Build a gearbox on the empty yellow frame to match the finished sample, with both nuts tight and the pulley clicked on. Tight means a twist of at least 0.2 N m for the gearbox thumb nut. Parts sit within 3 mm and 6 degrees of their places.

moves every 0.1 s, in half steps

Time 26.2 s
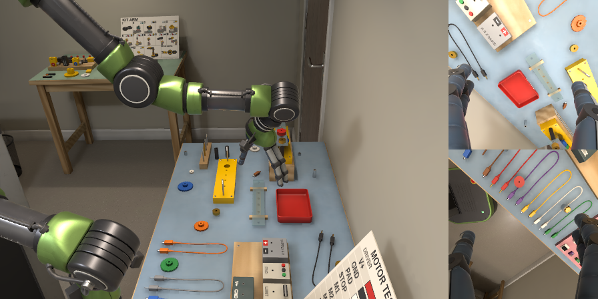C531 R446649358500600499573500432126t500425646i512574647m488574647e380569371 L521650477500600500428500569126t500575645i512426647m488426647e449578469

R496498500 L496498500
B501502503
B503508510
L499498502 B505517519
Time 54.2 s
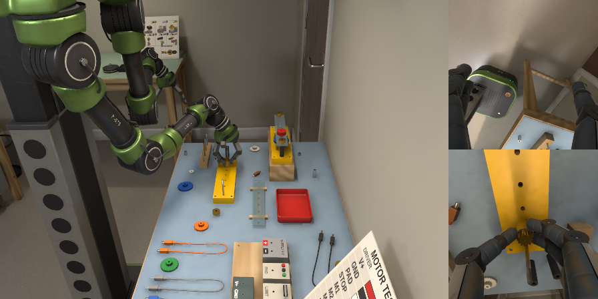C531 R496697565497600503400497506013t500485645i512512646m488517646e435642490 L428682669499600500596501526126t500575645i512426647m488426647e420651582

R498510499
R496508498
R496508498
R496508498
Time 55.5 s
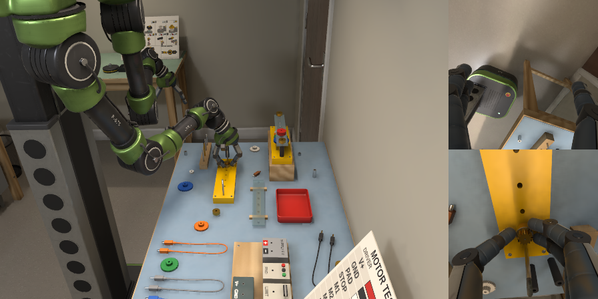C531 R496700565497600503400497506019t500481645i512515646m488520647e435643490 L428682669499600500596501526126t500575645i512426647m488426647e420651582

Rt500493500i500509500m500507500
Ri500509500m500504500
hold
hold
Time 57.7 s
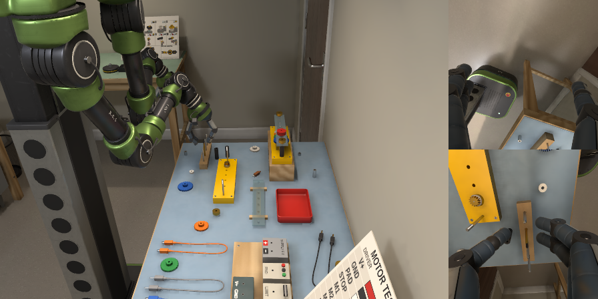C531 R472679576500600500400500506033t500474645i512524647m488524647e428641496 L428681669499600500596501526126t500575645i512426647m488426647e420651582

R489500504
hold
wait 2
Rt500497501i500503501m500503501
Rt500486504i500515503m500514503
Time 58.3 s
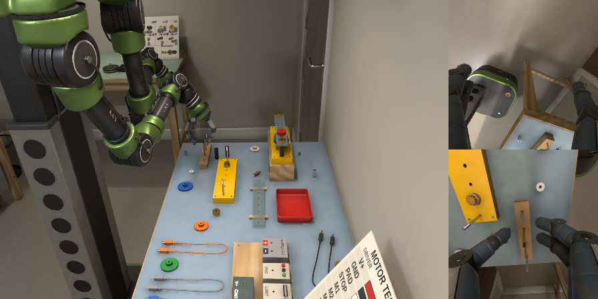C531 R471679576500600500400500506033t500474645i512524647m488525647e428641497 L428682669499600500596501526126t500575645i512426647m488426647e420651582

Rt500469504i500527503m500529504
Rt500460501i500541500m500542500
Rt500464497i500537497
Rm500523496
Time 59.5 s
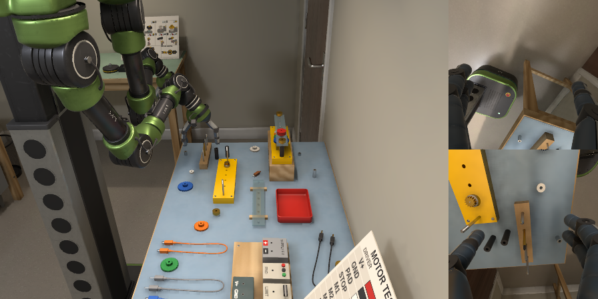C531 R471681576500600500400500506101t500440646i512559647m488558647e428641496 L428682669499600500596501526126t500575645i512426647m488426647e420651582

R499518493t500510500i500490500m500489500
R501518494t500510500i500490500m500489500
R500520496t500510500i500490500m500489500
R499520497t500510500i500489500m500489500
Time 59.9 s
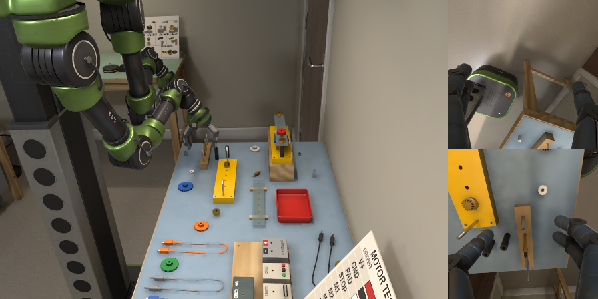C531 R472685575500600500400500506076t500453646i512547647m488545647e427642495 L428682669499600500596501526126t500575645i512426647m488426647e420651582

R499520497t500511500i500489500m500489500
R498520499t500511500i500489500m500488500
R499520497t500511500i500488500m500488500
R497520497t500512500i500488500m500488500
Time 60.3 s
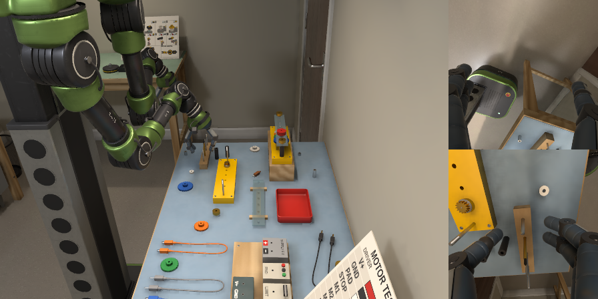C531 R472688575500600500400500506050t500466646i512533647m488532647e427642495 L428682669499600500596501526126t500575645i512426647m488426647e420651582

R497516497t500513499i500487499m500487499
R499514497t500513499i500487499m500488499
R498510499t500504499i500497499m500497499
Rt500508498i500494499m500494499
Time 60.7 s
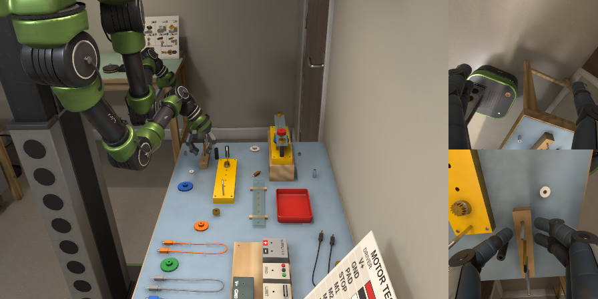C531 R471691575500600500400500506027t500477645i512522646m488521646e427642494 L428682669499600500596501526126t500575645i512426647m488426647e420651582

Rt500501500i500499500m500500501
Rt500505499i500495499m500496499
Rt500501501i500498501m500499501
Rt500503499i500498499m500497499
Rt500508497i500494498m500493498
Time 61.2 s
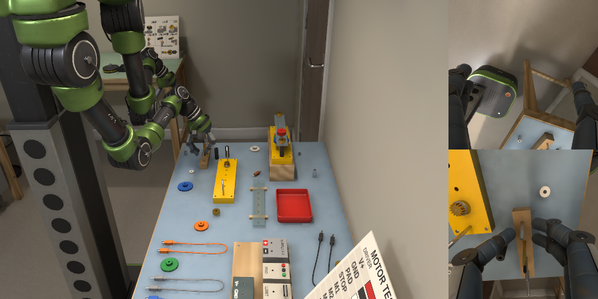C531 R471691575500600500400500506019t500482644i512518646m488518646e427642494 L428682669499600500596501526126t500575645i512426647m488426647e420651582

Rt500501500i500499500m500499500
R502500496t500503500i500497500m500497500
R503500497t500495503i500502502m500504502
R503498497m500503501
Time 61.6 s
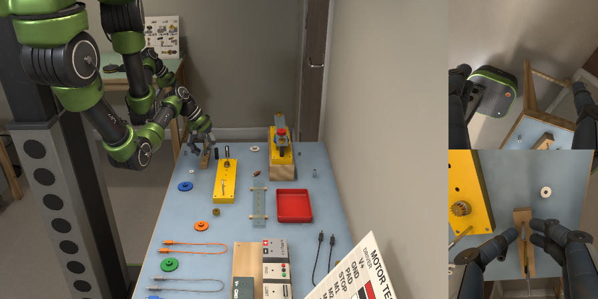C531 R472691575500600500400500506016t500484645i512517646m488516646e427642494 L428682669499600500596501526126t500575645i512426647m488426647e420651582

Rt500496501
Ri500501500
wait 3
Rt500505500i500495500m500495500
hold
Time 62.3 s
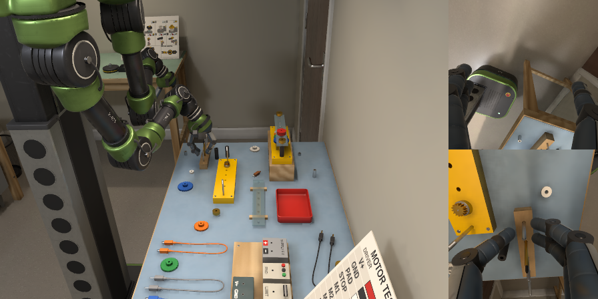C531 R472691575500600500400500506019t500482645i512517647m488517647e427642494 L428682669499600500596501526126t500575645i512426647m488426647e420651582

Rt500505500i500495500m500495500
Rt500505500i500495500m500495500
Rt500505500i500495500m500495500
Rt500505500i500495500m500495500
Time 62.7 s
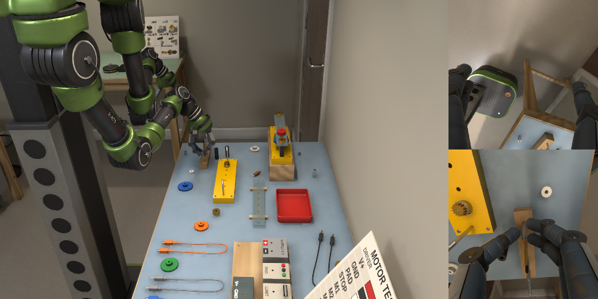C531 R472691575500600500400500506006t500488645i512511647m488511647e427642494 L428682669499600500596501526126t500575645i512426647m488426647e420651582

Rt500505500i500495500m500494500
Rt500505500i500495500m500494500
Rt500502499i500499499m500498499
Rt500504497i500498498m500496497
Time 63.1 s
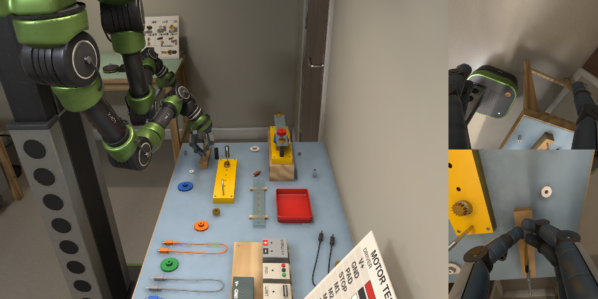C531 R472691575500600500400500506000t500492646i512506647m488508648e427642494 L428682669499600500596501526126t500575645i512426647m488426647e420651582

Rt500507496i500496497m500493496
hold
hold
R498494499
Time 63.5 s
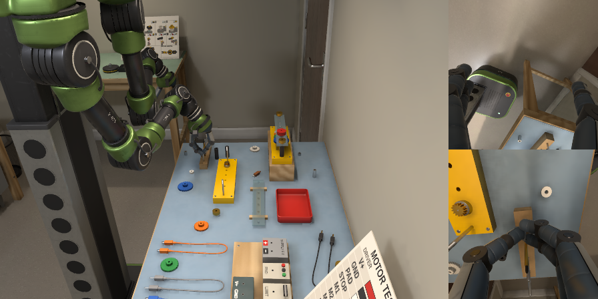C531 R472691575500600500400500506000t500493644i512504644m488508647e427642494 L428682669499600500596501526126t500575645i512426647m488426647e420651582

R498490499
R498484499
R499482497
R499478497
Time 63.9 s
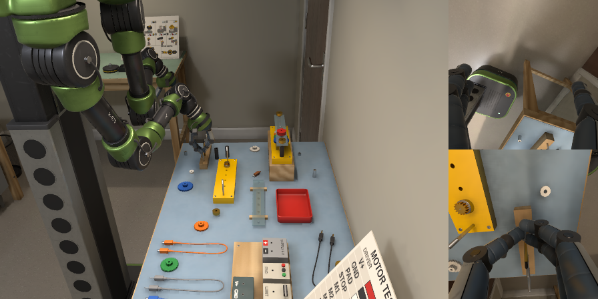C531 R472689575500600500400500506000t500493644i512504644m488508647e427642494 L428682669499600500596501526126t500575645i512426647m488426647e420651582

R501476498
R500472500
R498474499
R498480499
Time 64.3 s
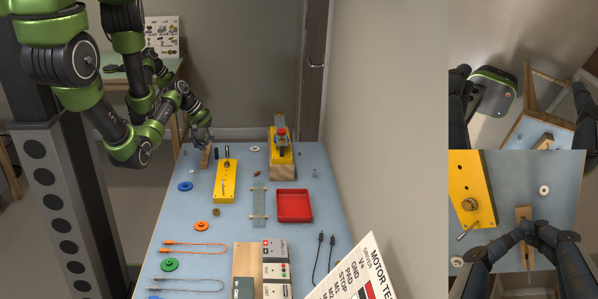C531 R472685575500600500400500506000t500493644i512504644m488508647e427642495 L428682669499600500596501526126t500575645i512426647m488426647e420651582

hold
hold
hold
R501490494502500501500
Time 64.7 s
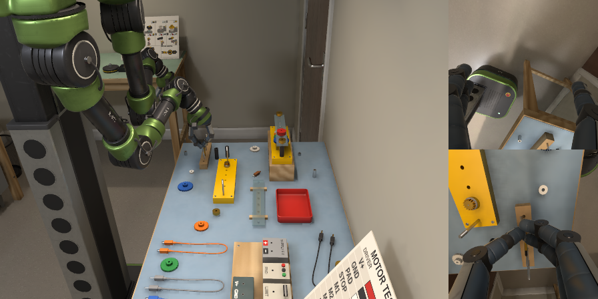C531 R472683575500600500400500506000t500493644i512504644m488508647e427642495 L428682669499600500596501526126t500575645i512426647m488426647e420651582

R507482485501500503500
R517480468503500503500t500505498m500492496
R526486450503500503500
R533494440503500503500
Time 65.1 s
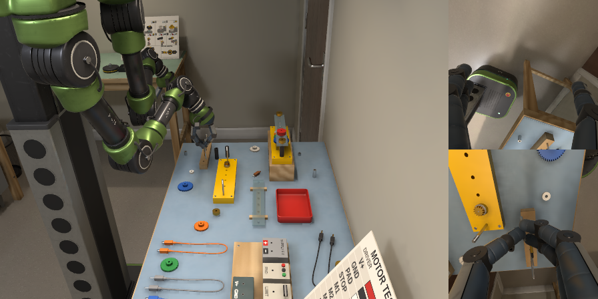C531 R475681569498600502400498506000t500493644i512504644m488508646e428643492 L428682669499600500596501526126t500575645i512426647m488426647e420651582

R537496438503500503500
R538498438503500503500
R536500439503500503500
R535500441503500503500
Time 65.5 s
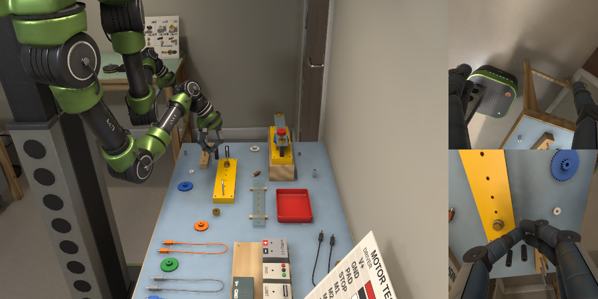C531 R482681559496600504400495506000t500493644i512504644m488508646e429646484 L428682669499600500596501526126t500575645i512426647m488426647e420651582

R535502441
R536500439504500502500
R536500439503500503500
R536498439503500503500
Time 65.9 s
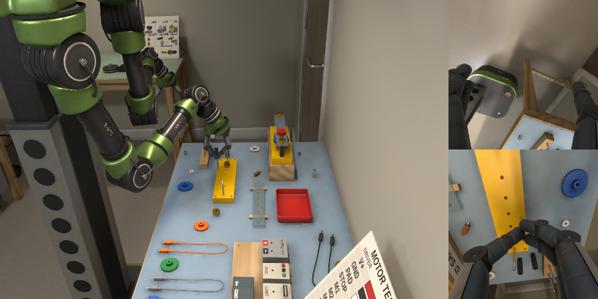C531 R488681549494600505400493506000t500493644i512504644m488508646e429648478 L428682669499600500596501526126t500575645i512426647m488426647e420651582

R533500440
R528508451502500501500
R521518463
R512522479
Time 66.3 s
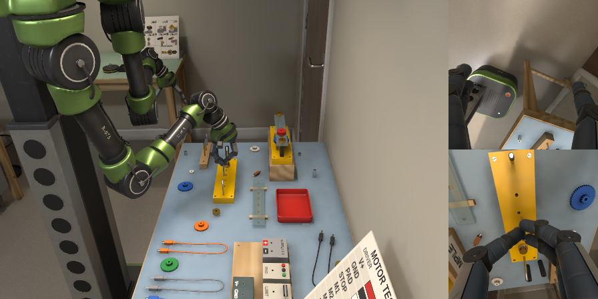C531 R493683541492600506400492506000t500493644i512504644m488508646e429649473 L428681669499600500596501526126t500575645i512426647m488426647e420651582

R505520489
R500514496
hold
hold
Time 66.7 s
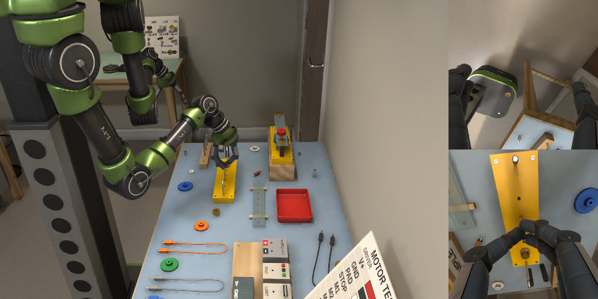C531 R494685540493600506400492506000t500493644i512504644m488508646e428650472 L428682669499600500596501526126t500575645i512426647m488426647e420651582

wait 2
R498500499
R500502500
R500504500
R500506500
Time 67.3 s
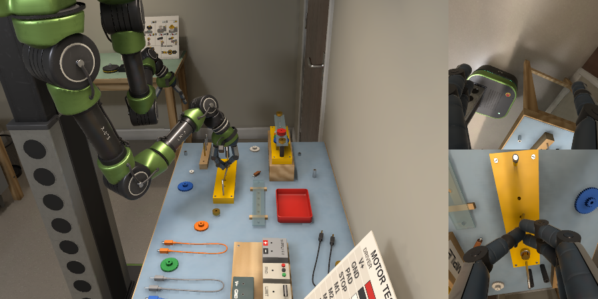C531 R494686541493600506400492506000t500495644i512504644m488504645e428650472 L428682669499600500596501526126t500575645i512426647m488426647e420651582

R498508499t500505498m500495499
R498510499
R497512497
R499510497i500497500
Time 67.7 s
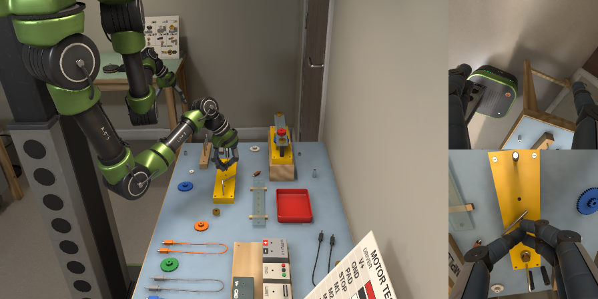C531 R494688540493600506400492506000t500495644i512504645m488504645e428650472 L428682669499600500596501526126t500575645i512426647m488426647e420651582

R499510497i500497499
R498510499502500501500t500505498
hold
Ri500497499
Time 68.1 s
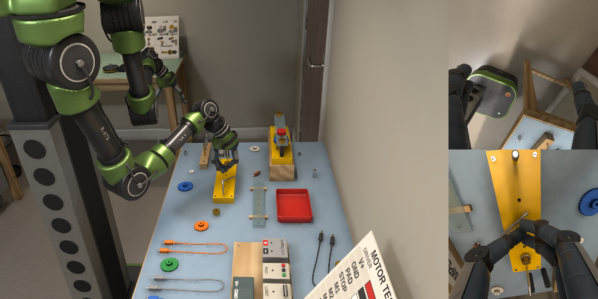C531 R494689541492599507401492506000t500496644i512504645m488504645e428650471 L428682669499600500596501526126t500575645i512426647m488426647e420651582

R498500499500500500500m500496498
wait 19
Rt500501500i500500501m500500501
Rt500487505i500513505m500516506
Rt500459509i500534508m500539508
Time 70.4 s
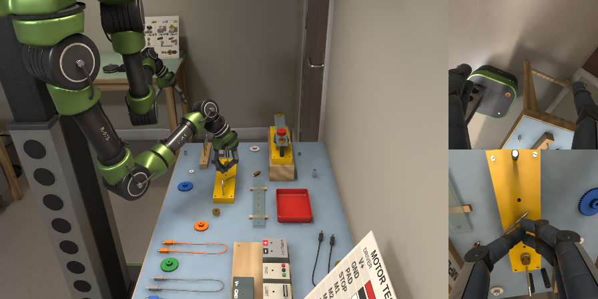C531 R494689541492599507401492506000t500493645i512506647m488506647e428650472 L428682669499600500596501526126t500575645i512426647m488426647e420651582

Rt500438503i500558503m500559502
Rt500451499i500548500
Rt500472495i500530497m500530496
Rt500483495i500521494m500519495
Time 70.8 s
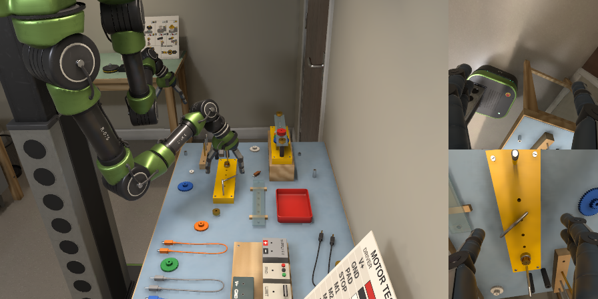C531 R494689541492599507401492506109t500435649i512561651m488562650e428650472 L428682669499600500596501526126t500575645i512426647m488426647e420651582

hold
Rm500507497
R499500497500504500500t500507499i500495499m500495499
R499500497498510499500t500511499i500489499m500489499
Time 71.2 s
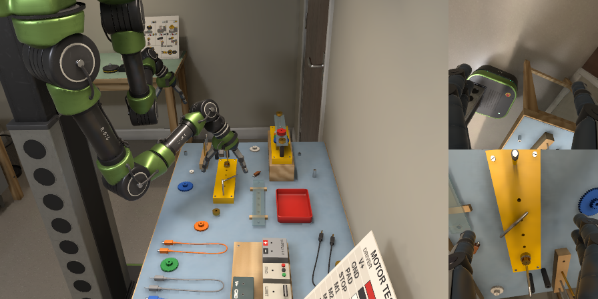C531 R494690541492599507401492507126t500427646i512571647m488571647e428650472 L428682669499600500596501526126t500575645i512426647m488426647e420651582

R501500498496520498500t500510499i500489499m500489499
R500502500496530498500t500510499i500490499m500490499
R498504499496536498500t500511500i500488500m500489500
R498504499496540500500t500512500i500487500m500488500
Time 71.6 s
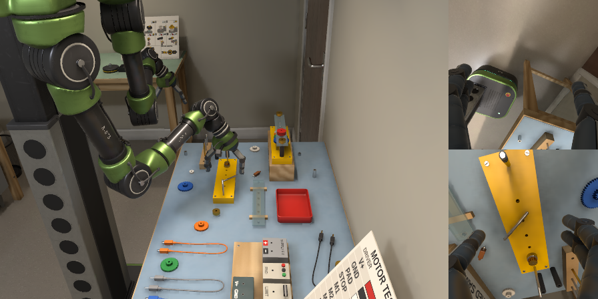C531 R494690541494600506403493522098t500442646i512556646m488557646e429649474 L428682669499600500596501526126t500575645i512426647m488426647e420651582

R500504500496540500500t500512500i500487500m500488500
R500504500496540498500t500511497i500488494m500488496
R500504500496540498500t500511493i500488489m500488491
R500504500496540498500t500513487i500487485m500487485
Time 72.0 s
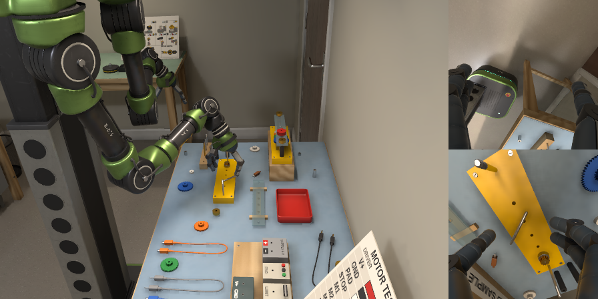C531 R494691541496600505411494545067t500456643i512539641m488541643e431648477 L428682669499600500596501526126t500575645i512426647m488426647e420651582

R500504500496540500500t500513487i500489490m500489488
R498506499496540500500t500511490i500489494m500489492
R499506502496540498500t500510495i500490498m500490497
R499508502496540498500t500509498i500488499m500489499
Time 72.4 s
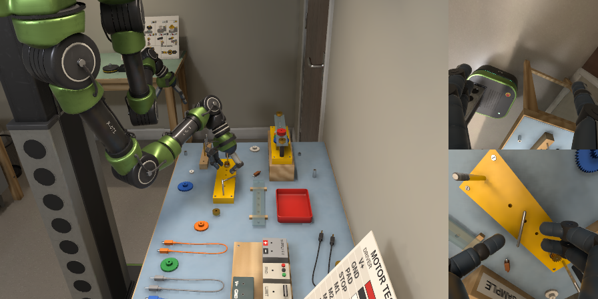C531 R494692541497600504424495565038t500471630i512525631m488527631e433646481 L428682669499600500596501526126t500575645i512426647m488426647e420651582

R500512500496540498500t500511500i500495500m500490500
R500514500496538498500t500505500i500495500m500495500
R499518497496530498500t500505500i500497500m500496500
R498516499t500501499m500499499
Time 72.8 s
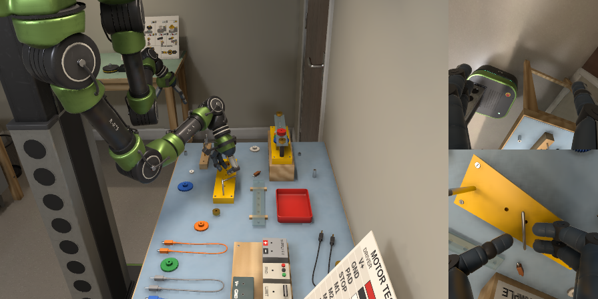C531 R494695541499600502441498581021t500480630i512518631m488518630e435645484 L428682669499600500596501526126t500575645i512426647m488426647e420651582

R498516499499506497500t500504498i500497499m500497499
R496512498499502497500t500501500i500499500m500499500
R498508499499500497500t500503499i500498499m500498500
Rt500499501i500500501m500501501
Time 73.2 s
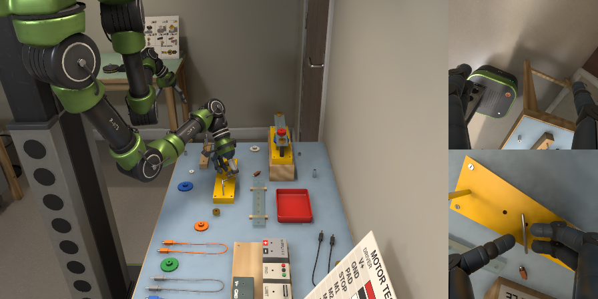C531 R494697541500600501443499582017t500482629i512516630m488516630e435645485 L428682669499600500596501526126t500575645i512426647m488426647e420651582

Rt500500501m500500501
hold
hold
R496506498
R496514500
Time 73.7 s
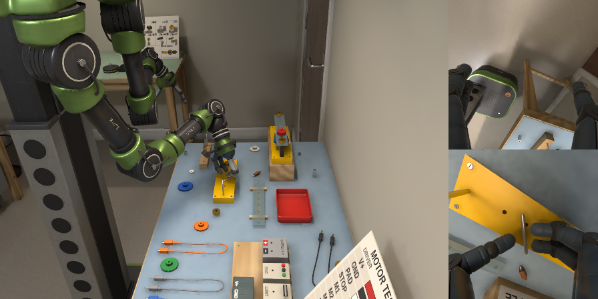C531 R494697541500600501443499582017t500482630i512516631m488516631e435645485 L428682669499600500596501526126t500575645i512426647m488426647e420651582

R496518500
R497516501
R498512499
R498510499
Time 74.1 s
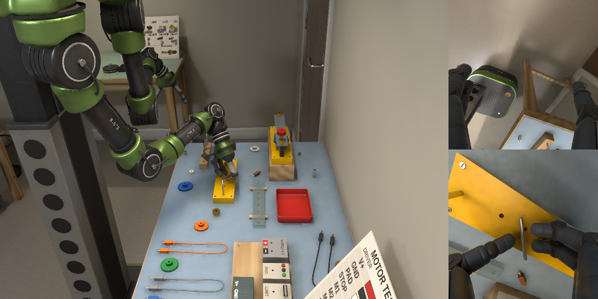C531 R494701542500600501443499582017t500482630i512516631m488516631e435645485 L428682669499600500596501526126t500575645i512426647m488426647e420651582

hold
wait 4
R499500497
R499502497
hold
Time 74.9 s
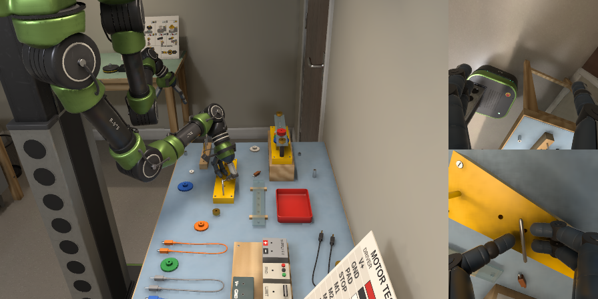C531 R494702542500600501443499582017t500482630i512516631m488516631e435645485 L428682669499600500596501526126t500575645i512426647m488426647e420651582

R498502499
R498502499
R498502499
R498502499
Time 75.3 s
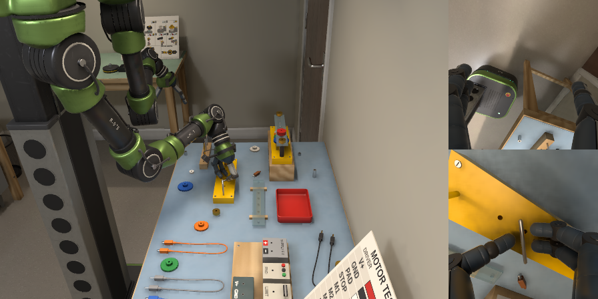C531 R494702542500600501443499582017t500482630i512516631m488516631e435645485 L428682669499600500596501526126t500575645i512426647m488426647e420651582

R498502499
R499502497
R499502497
hold
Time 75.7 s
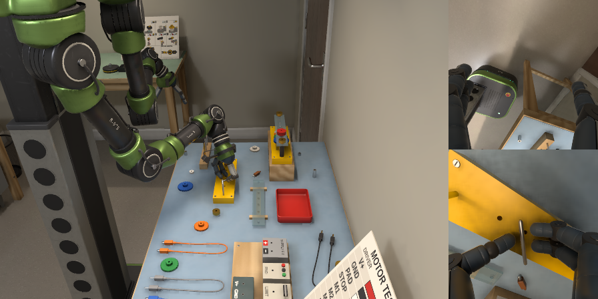C531 R494703542500600501443499582017t500482630i512516631m488516631e435645485 L428682669499600500596501526126t500575645i512426647m488426647e420651582

hold
R498500499
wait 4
R499500497
R499502497
hold
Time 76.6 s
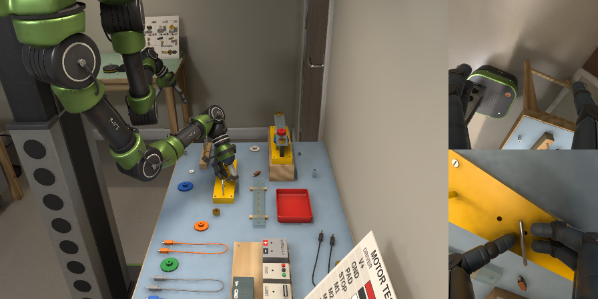C531 R494703542500600501443499582017t500482630i512516631m488516631e435644485 L428682669499600500596501526126t500575645i512426647m488426647e420651582

R498502499
R498502499
R498502499
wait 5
Rt500505501i500494500m500495500
hold
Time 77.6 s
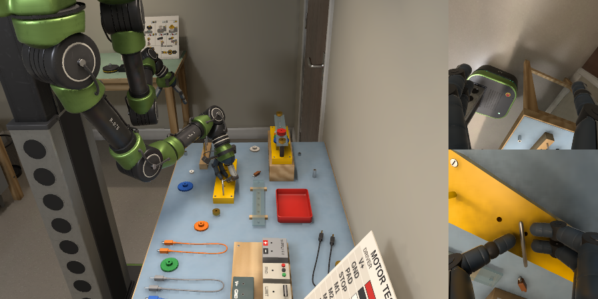C531 R494704542500600501443500582015t500483629i512515631m488516631e435644485 L428682669499600500596501526126t500575645i512426647m488426647e420651582

Rt500505500i500494499m500495499
Rt500505500i500494499m500495499
Rt500505500i500494500m500495500
Rt500505500i500495500m500495500
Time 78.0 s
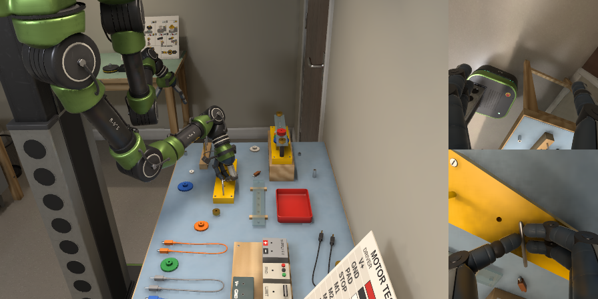C531 R494704542500600501443500582001t500490629i512508631m488509630e435644485 L428682669499600500596501526126t500575645i512426647m488426647e420651582

Rt500504500i500496500m500495500
Rt500501499i500499499m500499499
Rt500502498i500498498m500498498
hold
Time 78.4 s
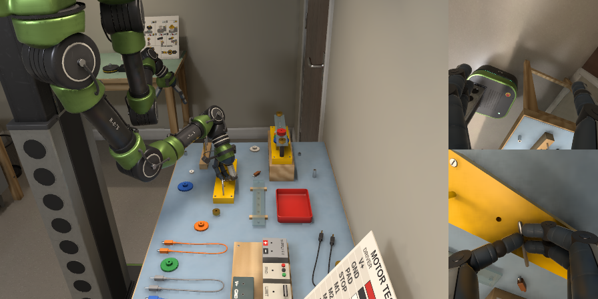C531 R494704542500600501443499582000t500492629i512507631m488508631e435644485 L428682669499600500596501526126t500575645i512426647m488426647e420651582

Rt500503498i500497498m500497498
Rt500503499m500497499
hold
hold
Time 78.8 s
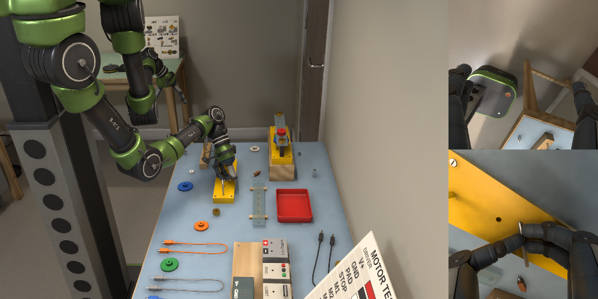C531 R494704542500600501443499582000t500492628i512507631m488508630e435644485 L428682669499600500596501526126t500575645i512426647m488426647e420651582

hold
hold
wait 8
R498496499
R496492498
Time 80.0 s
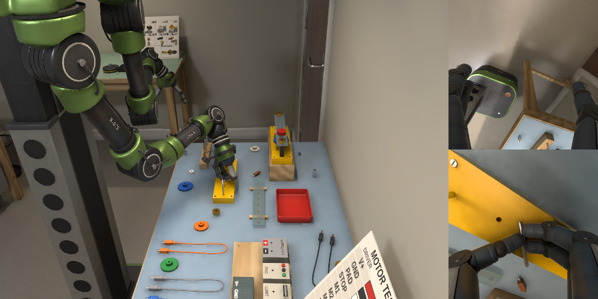C531 R494704542500600501443499582000t500493628i512507631m488507631e435644485 L428682669499600500596501526126t500575645i512426647m488426647e420651582

R499486497
R499484497
hold
hold
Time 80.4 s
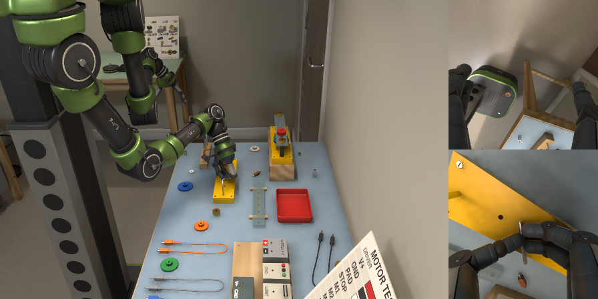C531 R494702542500600501443499582000t500493629i512507631m488507630e435645485 L428681669499600500596501526126t500575645i512426647m488426647e420651582

hold
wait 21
R498488499497494497500
R498480499495488496500
R498476499494484495500
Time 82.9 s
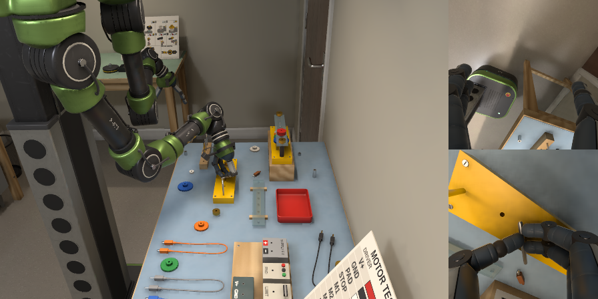C531 R494700542502600499440502580000t500493629i512507631m488507630e435645485 L428682669499600500596501526126t500575645i512426647m488426647e420651582

R499478497492482494500
R499478497492480494500
R497478497491480491500
R499478497491478491500
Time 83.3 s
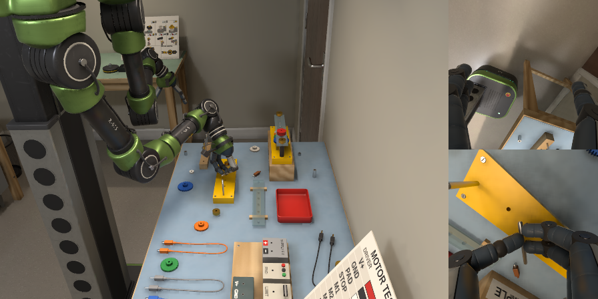C531 R494696541506600494431508572000t500492629i512507631m488507630e433645485 L428682669499600500596501526126t500575645i512426647m488426647e420651582

R499478497490478493500
R501480498488478492500
R502482496488476492500
R502482496486476492500
